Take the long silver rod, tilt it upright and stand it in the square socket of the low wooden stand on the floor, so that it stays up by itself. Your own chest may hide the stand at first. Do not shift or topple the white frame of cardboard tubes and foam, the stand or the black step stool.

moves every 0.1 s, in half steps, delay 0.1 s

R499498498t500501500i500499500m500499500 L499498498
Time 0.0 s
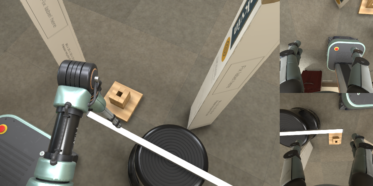C565 R465667312500600500412500547126t500425646i512574647m488574647e448615235 L333667379500600500588500453126t500575645i512426647m488426647e297634313

R505496497502510499500t500509500i500491500m500491500
R516492491502524499500t500512500i500488500m500488500
R529488486503544498500t500511500i500489500m500489500
R542486481504562495500t500508499i500490499m500490499
R552484477504578495500t500506500i500489500m500489500
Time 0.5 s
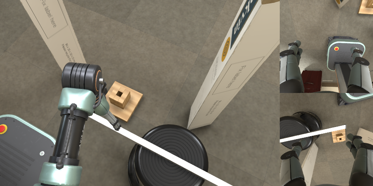C565 R470666310502600502425500566106t500438646i512561647m488561647e453610232 L333667379500600500588500453126t500575645i512426647m488426647e297634313

R555482476505588493500t500506500i500489500m500489500
R559480474504594491500t500506500i500490500m500490500 L498500501
R557482475502594492500t500507500i500496500m500496500
R555482476502596492500t500508500i500496500m500496500
R556482477500598491500t500499500i500499500m500499500
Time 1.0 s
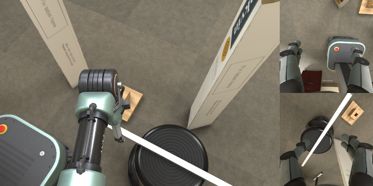C565 R485662304509600500497500600084t500447646i512548647m488548647e469588227 L333667379500600500588500453126t500575645i512426647m488426647e297634313

R554482478498594492500t500507501i500490500m500490500
R553484479498596492500t500501500i500499500m500499500
R552486477495594491500t500504500i500498500m500498500
R550486478493596492500t500502499i500503500m500503500
R550486478493596495500
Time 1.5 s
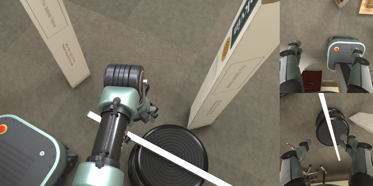C565 R500658298511599488574500568075t500452646i512544647m488544647e472584230 L333667379500600500588500453126t500575645i512426647m488426647e297634313

R548486479493596495500
R546488480491594496500
R545488481490594499500
R545490481491594500500
R545490481491596500500
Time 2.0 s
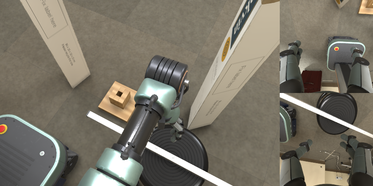C565 R512655293496597476599501487075t500453645i512545647m488545647e471593239 L333667379500600500588500453126t500575645i512426647m488426647e297634313

R543490482491594500500
R540492482492594502500
R540492482493594504500
R538492483494594506500
R537492481497596506500
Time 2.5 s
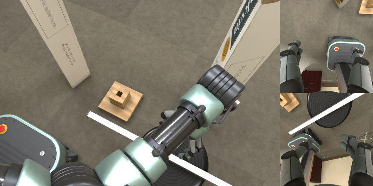C565 R523654288473595483554500416075t500453645i512545647m488545647e475595250 L333667379500600500588500453126t500575645i512426647m488426647e297634313

R535494480497594506500
R531496482499588505500
R526496485499582507500
R523496487500570504500
R516496488502554503500
